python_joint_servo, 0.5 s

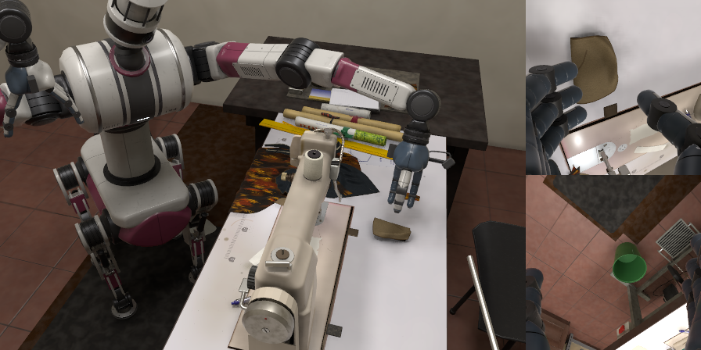R joints 169 60 107 128 -37 -114 -7, 400 -250 1033, 0 0 -100, 0 100 0, 126, tips 0 -75 145, 23 74 147, 0 74 147, -23 74 147. L joints 150 17 -32 32 50 -79 92, 858 427 851, 27 -35 -90, 55 -71 44, 49, tips 0 31 145, 23 -39 146, 0 -36 147, -23 -32 146. Torso joints 10. Camera 1491 -300 1649, -68 39 -62, 49 87 0
right.servo_j([2.954, 1.054, 1.871, 2.236, -0.649, -1.988, -0.123])
right.gripper.move(0.126)
right.move_thumb(0.000, -0.075, 0.145)
right.move_index(0.023, 0.074, 0.147)
right.move_middle(0.000, 0.074, 0.147)
right.move_ring(-0.023, 0.074, 0.147)
left.servo_j([2.624, 0.290, -0.552, 0.564, 0.869, -1.385, 1.613])
left.gripper.move(0.049)
left.move_thumb(0.000, 0.031, 0.145)
left.move_index(0.023, -0.039, 0.146)
left.move_middle(0.000, -0.036, 0.147)
left.move_ring(-0.023, -0.032, 0.146)
torso.move(0.010)

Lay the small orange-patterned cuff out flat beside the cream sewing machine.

left.servo_j([2.632, 0.289, -0.589, 0.580, 0.830, -1.383, 1.616])
left.gripper.move(0.037)
left.move_thumb(0.000, 0.026, 0.145)
left.move_index(0.023, -0.103, 0.129)
left.move_middle(0.000, -0.024, 0.147)
left.move_ring(-0.023, -0.102, 0.129)
